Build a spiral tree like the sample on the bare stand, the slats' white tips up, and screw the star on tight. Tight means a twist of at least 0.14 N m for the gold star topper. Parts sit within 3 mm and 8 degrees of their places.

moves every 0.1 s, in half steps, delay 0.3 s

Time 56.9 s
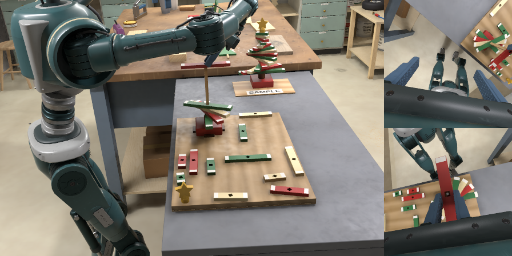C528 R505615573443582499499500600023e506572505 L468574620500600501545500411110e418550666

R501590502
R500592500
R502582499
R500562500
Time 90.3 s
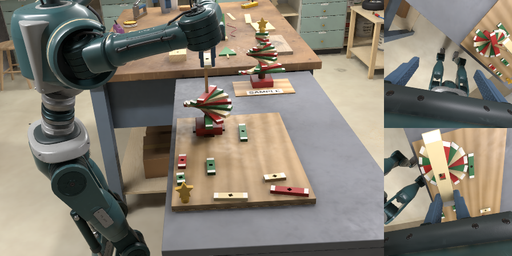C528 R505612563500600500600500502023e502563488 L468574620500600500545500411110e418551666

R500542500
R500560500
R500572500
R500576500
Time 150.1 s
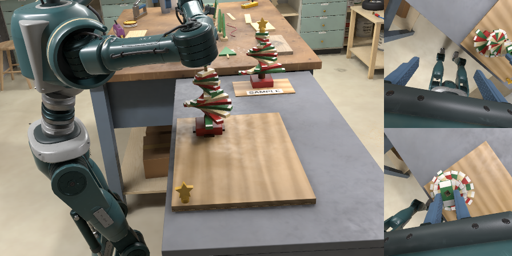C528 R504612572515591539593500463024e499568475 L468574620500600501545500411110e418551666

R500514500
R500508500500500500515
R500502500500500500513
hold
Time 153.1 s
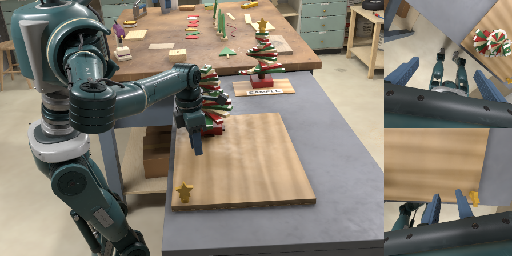C528 R494649489506600502521501402031e442582429 L468574620500600500545500411110e418551666

R488510477499510503500
hold
hold
hold
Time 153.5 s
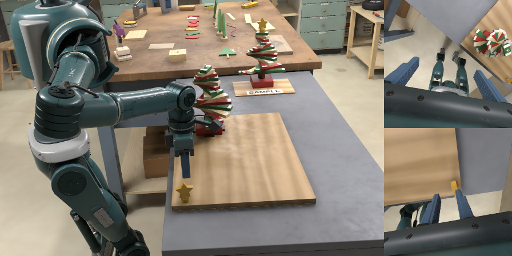C528 R488654476500600500506500400031e433582427 L468574620500600501545500411110e418551666

hold
R498502494500494500500
R495504489500488500500
R495504487500488500500
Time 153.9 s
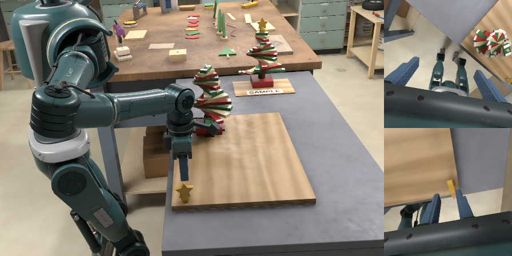C528 R487655475500600500504500400031e432582427 L468574620500600501545500411110e418551666

R496506491500490500500
R498522494500494500500
R499540498
R500546500
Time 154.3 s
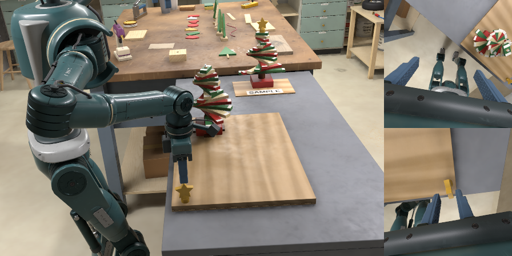C528 R486656473500600500512500401031e430581427 L468574620500600501545500411110e418551666

R500542500e519506503
R500528500
R500512500500500500477
R500504500
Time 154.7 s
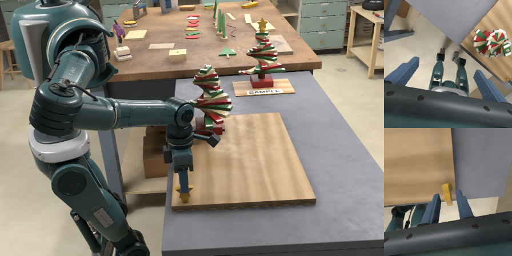C528 R486664473500600500514500401031e433581427 L469574620500600501545500411110e418551666

R500502500
hold
hold
R501476502
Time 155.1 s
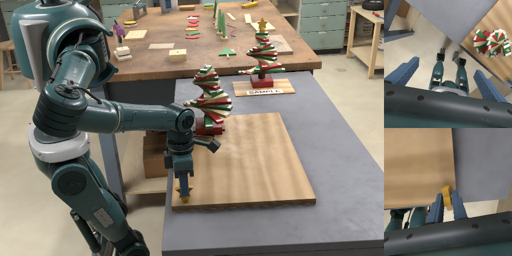C528 R486666473500600500514500401012e434581428 L468574620500600501545500411110e418551666

R501450508500496500500
R506438530500486500500
R509440555500474500500e534506504
R514444572500466500500e559508506
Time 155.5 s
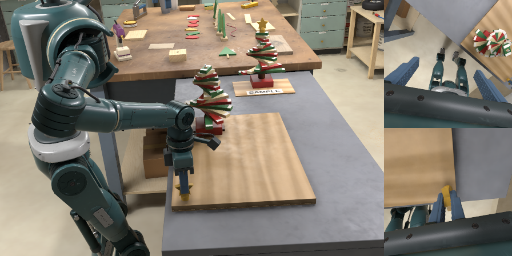C528 R486661474500600500515500401012e432581427 L469574620500600501545500411110e418551666

R515450578500464500500e576504512
R513452581501464502500e587500518
R516452582501464502500
R516452582500462500500
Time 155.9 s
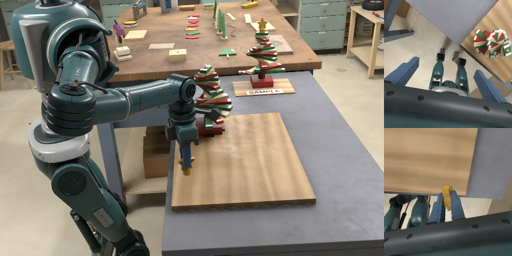C528 R489649488500600500537499407012e444582429 L468574620500600501545500411110e418551666

R515454580500462500500
R515452580500462500500
R516452582500464500500
R516452582502464499500
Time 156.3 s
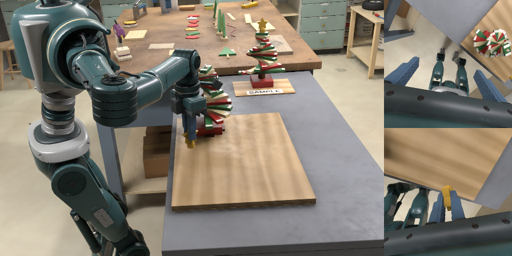C528 R492640504500600499558499419012e459581434 L469574620500600501545500411110e418551666

R516452582503462501500
R515452580501462502500e569464574
R515454580500464500500e562466574
R516452582501464497500e554468575
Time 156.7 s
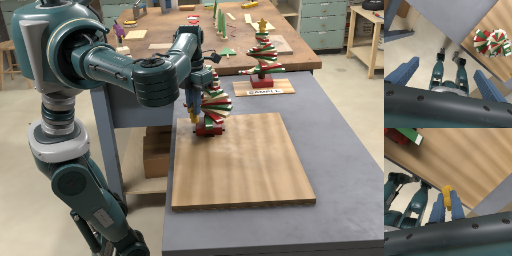C528 R495629521500600500578500438012e478577446 L468574620500600501545501411110e418551666

R514454583500462500500
R515452580500464500500
R516450582502464499500
R516452582502464499500
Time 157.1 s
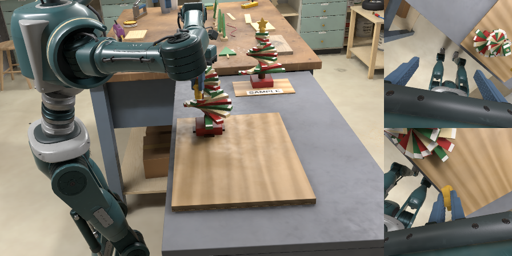C528 R499617542500600499594500465012e495569467 L468574620500600501545501411110e418551666

R515454578500464500500
R512464562500470500500
R507474545502480499500
R505488522502490499500
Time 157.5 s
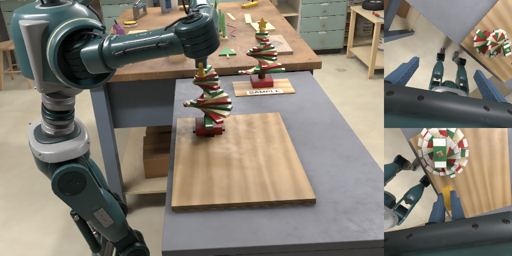C528 R501608557500600500599500489012e500564480 L468574620500600501545501411110e418551666

R501496508
R500500500
hold
R501500502
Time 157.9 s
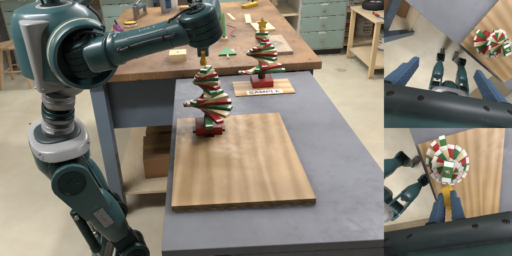C528 R503603565500600500600500502012e502561491 L468574620500600501545500411110e418551666

R504502520
R508506536
R507508538
R506508530
R504510516500500500500
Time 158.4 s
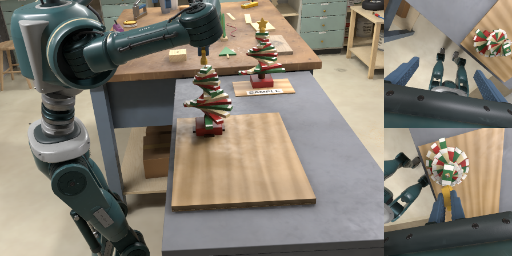C528 R504604569500600500600500502012e503561495 L468574620500600501545500411110e418551666

R502512506
R501514502e499498498
R498514501500502500500
R500508500500518500500
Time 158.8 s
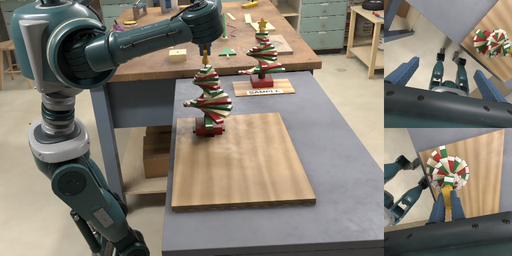C528 R504606573500600500600500502012e504562499 L468574620500600501545500411110e418551666

R500504500500538500500
R502504499500566500500
R502504499500590500500
R502504499500602500500
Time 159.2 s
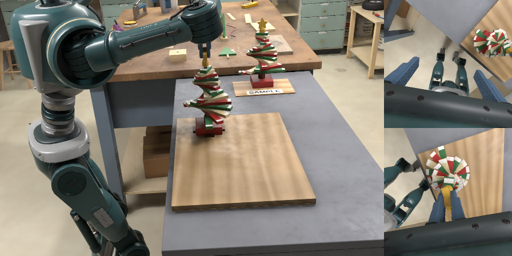C528 R504607573500600500599500488012e503561499 L468574620500600501545500411110e418551666

R502504499499604498500
R502504499499606498500
R502504499499606498500e496484500
R502504499499604498500
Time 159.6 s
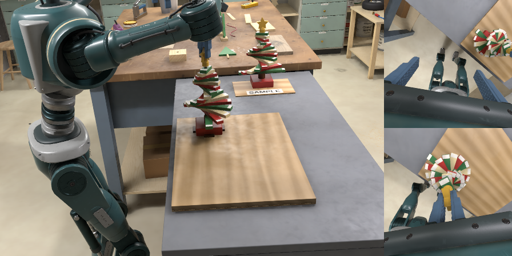C528 R504607573500600500574500433012e503560498 L468574620500600501545500411110e418551666

R502504499497606499500
R502504499497606499500
R502504499497604499500
R502504499497604499500
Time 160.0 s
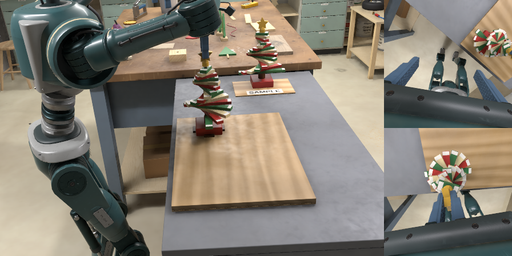C528 R504607573500600500497500400012e502557498 L468574620500600501545500411110e418551666

R502504499497600499500e494480500
R502504499497580499500
R501504497497554499500
R501504497498528501500
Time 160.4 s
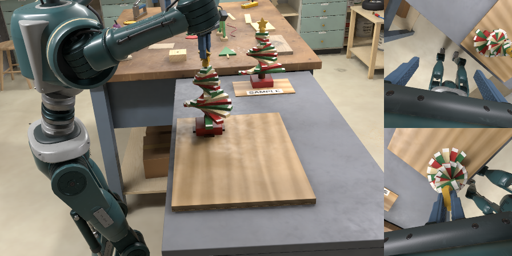C528 R504607574500600501429501430012e501553498 L468574620500600501545500411110e418551666

hold
hold
R502504499498500501540
R502504499498500501540
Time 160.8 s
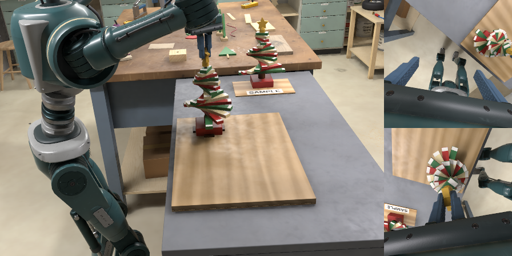C528 R504608573500600501413500450012e501552498 L468574620500600501545500411110e418551666

R500502500498500501540
R500500500500500500534
hold
hold
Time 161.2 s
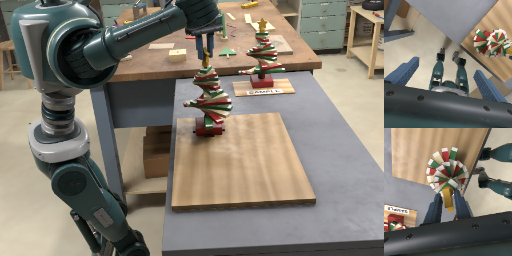C528 R504608573500600500413500450029e501552498 L469574620500600501545500411110e418551666

hold
hold
R500500500500496500500
R500500500500482500500
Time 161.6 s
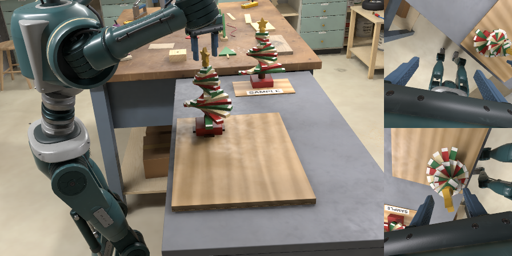C528 R504608573500600500413500450058e501552498 L468574620500600501545500411110e418551666

R500500500500464500500
R500500500500436500500
R500500500501410502500
R499500498501400502500
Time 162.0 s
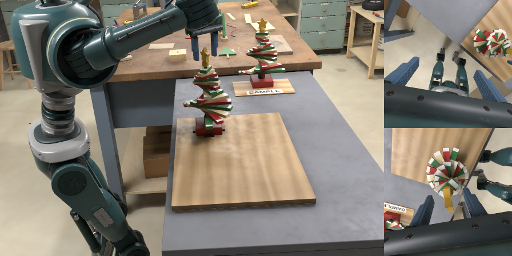C528 R504608573500600500421500438058e501553498 L468574620500600501545500411110e418551666

R500500500500398500500
R500500500500398500500e503508501
R498500501501398502500
R500500500503398501500
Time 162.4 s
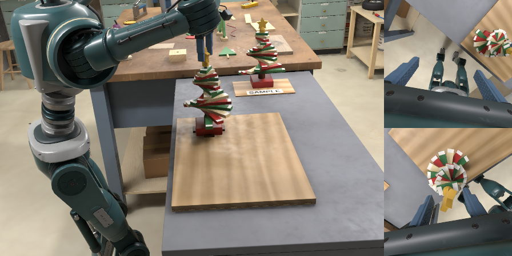C528 R504608573500600500480500402058e502557498 L468574620500600501545500411110e418551666

R500500500502398499500
R500500500500398500500
R500502500500398500500e502506504
R500500500501398502500
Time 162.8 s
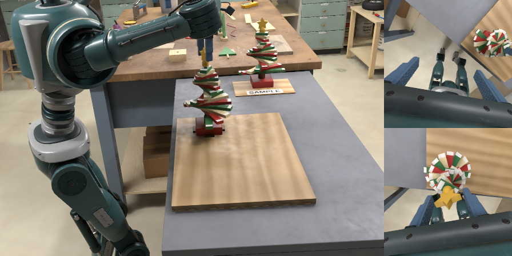C528 R504608573500600500553500415058e503559498 L468574620500600501545500411110e418551666

R500500500501398502500
R500500500501398502500
R500500500500400500460
R500500500500412500460
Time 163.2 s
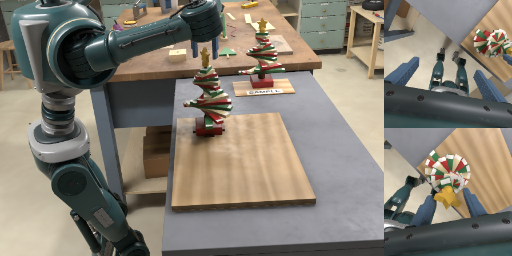C528 R504608573500600500597500476058e503561498 L468574620500600501545500411110e418551666

R500500500501430502460
R500500500501454502462
R500500500500476500500
R500500500500506500500
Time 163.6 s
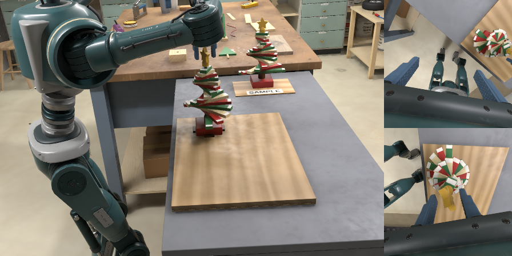C528 R504608573500600500592500539036e504564499 L468574620500600501545500411110e418551666

R500500500500534500500e497488499
R500500500500568500500
R500500500500594500500
R500500500499606498500
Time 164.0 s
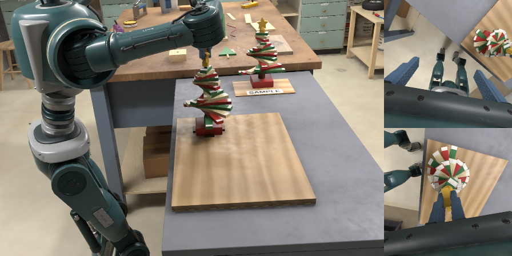C528 R504608573500600500591500542012e504564499 L468574620500600501545500411110e418551666

R500500500497608499500
R500500500500608500500
R500500500500610500500
R500500500497608499500e496482500
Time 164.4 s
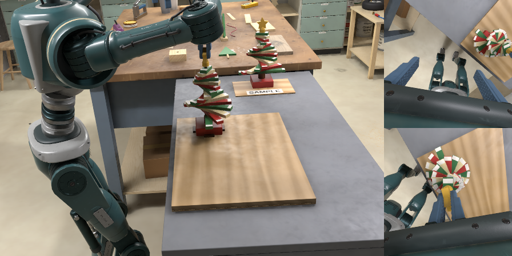C528 R504608573500600500594500465012e503561498 L468574620500600501545500411110e418551666

R502500499497608499500
R502500499499608498500
R502500499497608499500
R502500499497608499500
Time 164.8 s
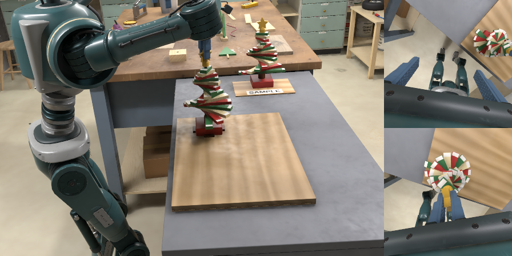C528 R504608573500600500540500408012e503558498 L468574620500600501545500411110e418551666

R500500500497610499500
R500502500497608499500e492478501
R499502498497604499500
R501500497497580499500
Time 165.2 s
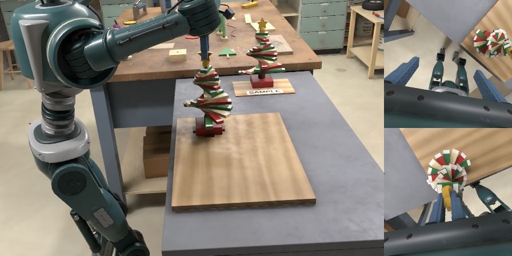C528 R504608574500600501461500408012e502556498 L468574620500600501545500411110e418551666

R502500499497554499540
R502500499498530501540
R500500500498512501540
R500500500500504500534
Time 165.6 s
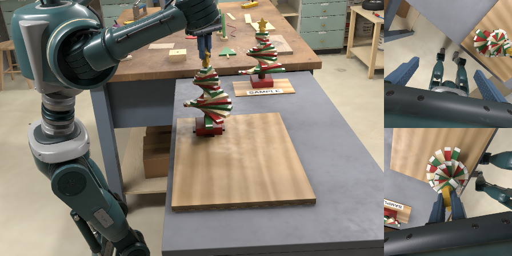C528 R504608573500600500415500447015e501553498 L468574620500600500545500411110e418551666

hold
hold
hold
hold
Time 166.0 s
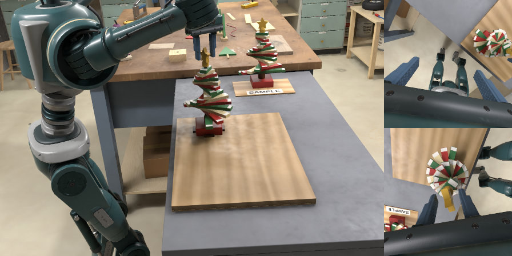C528 R504608573500600500412500452051e501552498 L468574620500600501545500411110e418551666

hold
R500500500500482500500
R500500500500460500500
R500500500500432500500
R500500500500410500500
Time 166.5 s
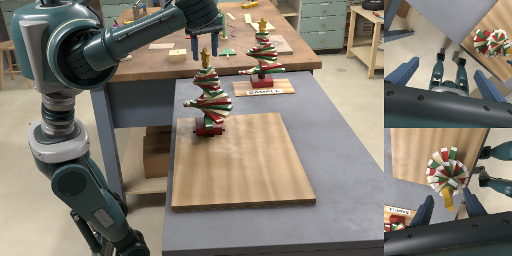C528 R504608573500600500415500448058e501553498 L468574620500600501545500411110e418551666

R500502500500398500500
R500500500501394502500
R500500500501394502500e504510498
R500500500500394500500
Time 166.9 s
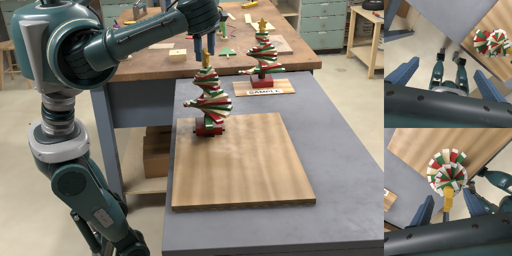C528 R504608573500600500460500408058e502556498 L468574620500600501545500411110e418551666

R498500501500394500500
R500500500501394502500
R500500500501394502500
R500502500501394502500e502508499
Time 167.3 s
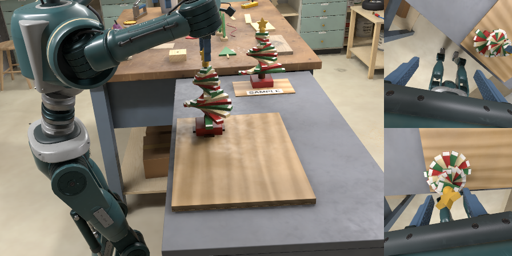C528 R504608573500600500538500407058e503558498 L468574620500600501545500411110e418551666

R500500500502394499500
R500500500502394499500
R500500500501394502500
R500500500501398502460
